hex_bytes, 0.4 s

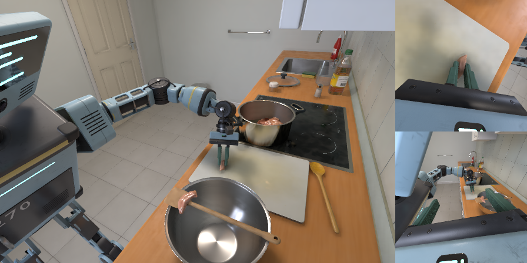R -349 215 189, 53 15 83, 84 -22 -49, 110. L 71 548 593, -10 86 -50, -99 -1 17, 15. Camera 579, -3 55 83, 100 5 0

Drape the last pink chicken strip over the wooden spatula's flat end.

800800800800800800000A6F85C5247897FE8CEDDB
